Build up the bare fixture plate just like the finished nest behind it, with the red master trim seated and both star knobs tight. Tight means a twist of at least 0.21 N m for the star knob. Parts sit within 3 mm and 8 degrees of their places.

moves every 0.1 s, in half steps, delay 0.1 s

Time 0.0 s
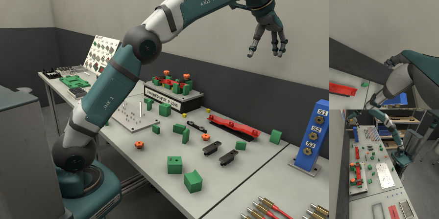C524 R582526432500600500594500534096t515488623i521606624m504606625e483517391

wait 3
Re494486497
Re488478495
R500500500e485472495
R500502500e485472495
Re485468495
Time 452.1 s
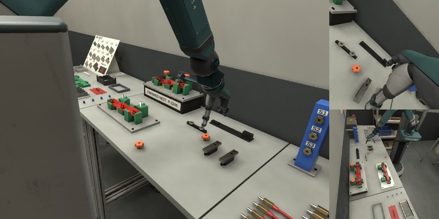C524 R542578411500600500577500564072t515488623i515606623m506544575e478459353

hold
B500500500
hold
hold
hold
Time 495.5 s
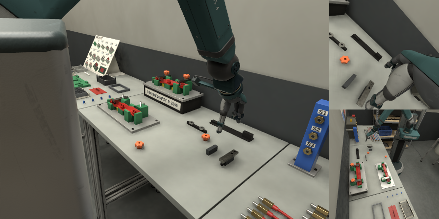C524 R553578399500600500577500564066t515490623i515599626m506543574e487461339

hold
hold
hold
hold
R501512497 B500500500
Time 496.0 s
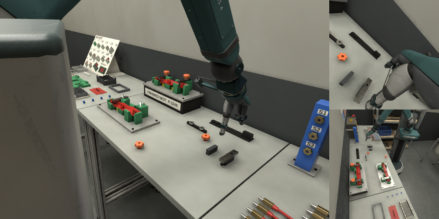C524 R554578398500600500577500564066t515490623i515599626m506543574e487461339

R499528498
R500544496
R503550494
R504558495
R505558497
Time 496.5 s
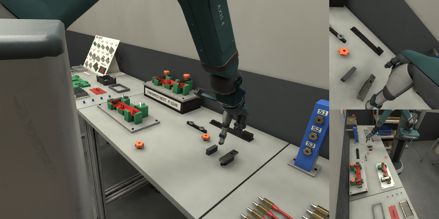C524 R554588397500600499577501564066t515490623i515599626m506543574e492466342

R505552497
R502542496
R501530497
R499522498
R501514502
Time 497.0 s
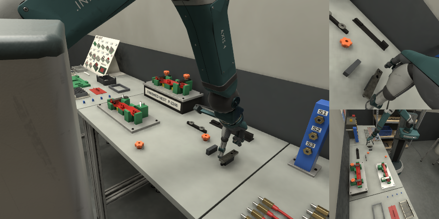C524 R554598396500600499577501563066t515490623i515599626m506543574e496473345

R501510502
R500506500
hold
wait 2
R501502502
R501506502502502499500
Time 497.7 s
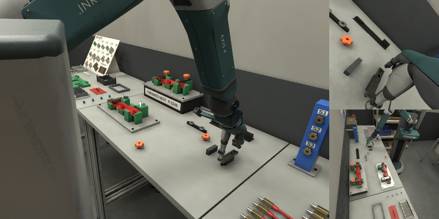C524 R555600397500600499577500563066t515490623i515599626m506543574e497474345

R499510503
R499512503
R499512505500500500500
R499510503
R498510501
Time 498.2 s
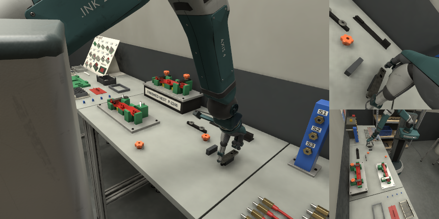C524 R554603398500600500578500563066t515490623i515599626m506543574e498476346

R499508498
hold
hold
R500502500t500501500i500502499
R499502498t500506502i500501500
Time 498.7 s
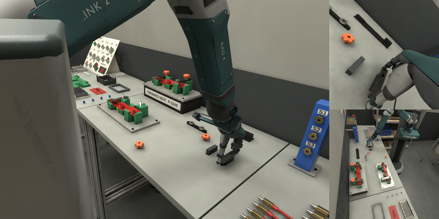C524 R554604397500600500578500563065t515490624i515599626m506543574e498477347

R499504498t500510502i500496501m500500498
Rt500504501i500502499m500501500
Rt500505501i500498501m500500499
Rt500507501i500495501m500500497
Rt500509501i500493502
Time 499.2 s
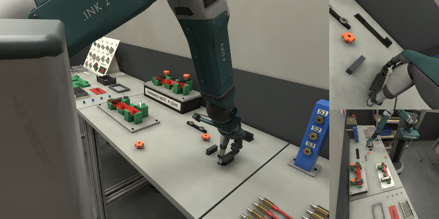C524 R554605397500600500578500563057t515498625i515597626m506544573e498477347

Rm500500497
Rm500500497
Rm500500497
Rm500500497
Rm500500497
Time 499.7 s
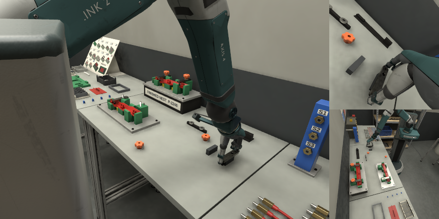C524 R554604397500600500578500563056t515499625i515597626m506544567e498477347

hold
Rm500500497
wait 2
R502498499m500501499
R502490499
R500468500
